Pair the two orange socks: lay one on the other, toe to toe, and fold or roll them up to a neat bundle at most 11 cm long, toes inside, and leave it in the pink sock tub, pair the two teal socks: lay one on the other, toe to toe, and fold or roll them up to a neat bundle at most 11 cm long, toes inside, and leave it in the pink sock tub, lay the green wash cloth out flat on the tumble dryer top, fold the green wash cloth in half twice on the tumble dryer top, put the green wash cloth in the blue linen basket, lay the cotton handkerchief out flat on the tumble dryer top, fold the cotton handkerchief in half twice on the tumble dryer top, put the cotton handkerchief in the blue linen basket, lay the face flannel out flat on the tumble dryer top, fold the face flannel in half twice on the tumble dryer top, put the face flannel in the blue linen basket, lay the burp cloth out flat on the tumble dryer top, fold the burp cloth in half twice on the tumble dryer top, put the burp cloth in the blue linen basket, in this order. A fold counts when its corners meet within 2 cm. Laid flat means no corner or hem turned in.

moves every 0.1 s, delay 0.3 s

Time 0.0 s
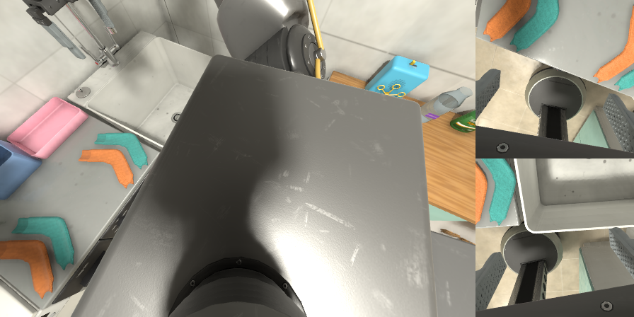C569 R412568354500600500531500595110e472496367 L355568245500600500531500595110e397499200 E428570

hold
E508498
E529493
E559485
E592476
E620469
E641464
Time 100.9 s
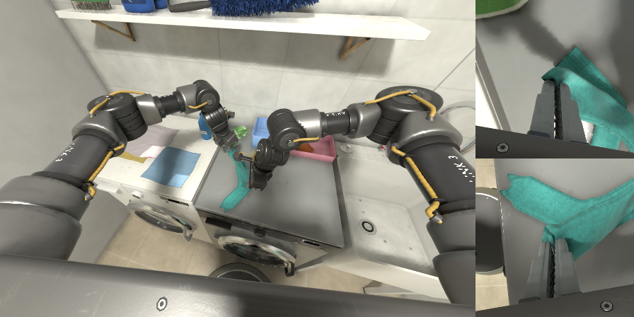C549 R511635329475596508508493599004e586551323 L493635376522596515573493432004e426561335 E505550

R494500494500508500500 L514500494500508500500
R491500491500511500500 L519500493500511500500
R489501489500513500500 L523500491500513500500
R489501489500514500500 L524501491500514500500
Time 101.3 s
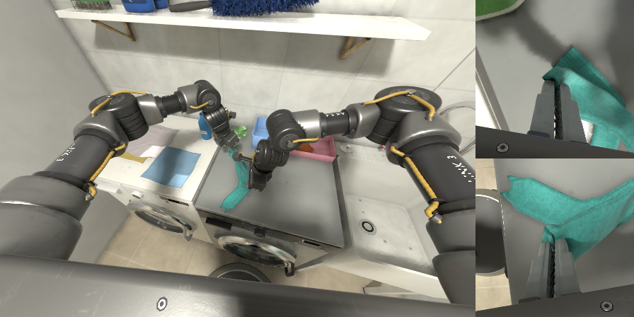C549 R510635329475596509511493599004e586551323 L494635376523596514571493430004e427561335 E505550

R489501490500516500500 L525501491500516500500
R490502490500517500500 L524502491500517500500
R491502490500517500500 L521502492500517500500
R492502492500517500500e472485502 L518502493500517500500
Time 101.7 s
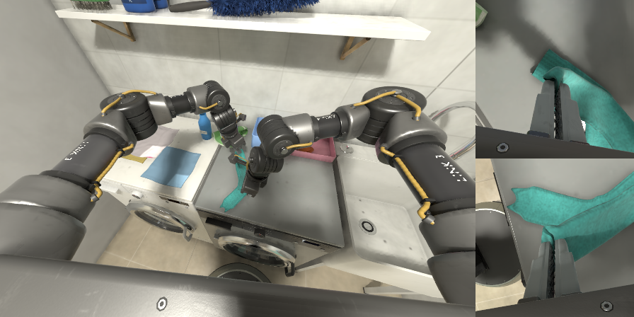C549 R506635325477596513529494596004e580552324 L503635373525596510558493419004e434560336 E505550

R494503494500517500500e473484501 L514502495500517500500
R496504496500516500500 L509504496500516500500
R498510497500512500500 L505510497500512500500
R499515500500507500500 L503515500500507500500
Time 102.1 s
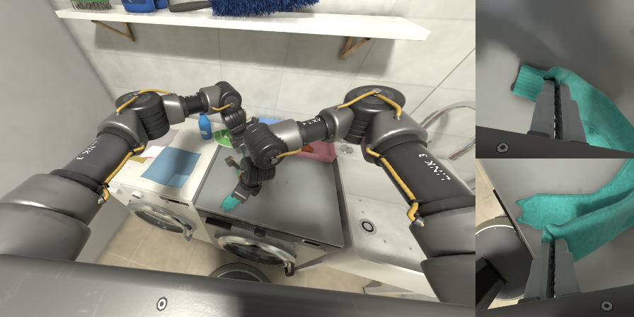C550 R502636321481596519552494585004e570550325 L512636369527596503536493407004e443560336 E505550

R497519501500503500500 L498520501500503500500
R493520502 L492520502
R487519503 L486519503
R483517503 L483517504
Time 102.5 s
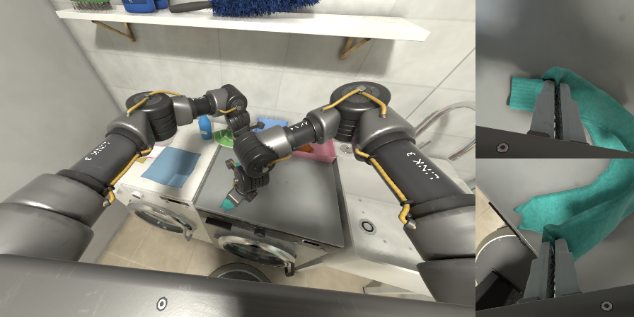C549 R501640320485596522566493575004e564551325 L515640368527596498518493402004e448561335 E505550

R483518504 L483518504
R485519504 L485519504
R489520503 L489521503
R493520502 L492520502
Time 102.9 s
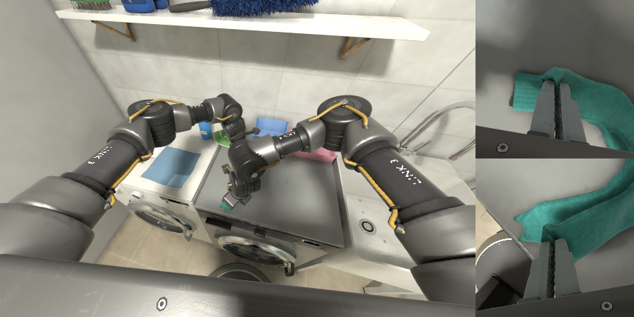C549 R496648321485596522566493575004e559558325 L510648369527596498518493402004e445565335 E505550

R496516501 L496516501
R497510500 L498510500
R499505499 L499505500
hold
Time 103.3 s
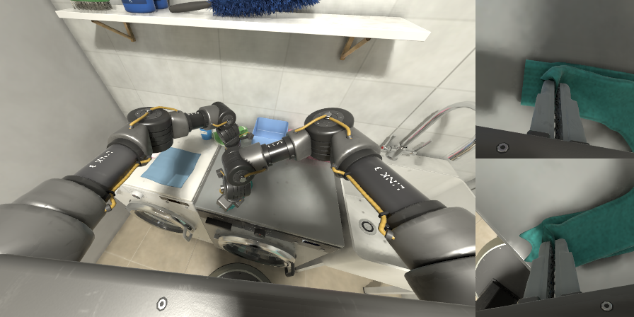C549 R492657322485596522566493575004e555565323 L505657371527596498518493402004e443571334 E505550

hold
R500500500500501500500
hold
hold
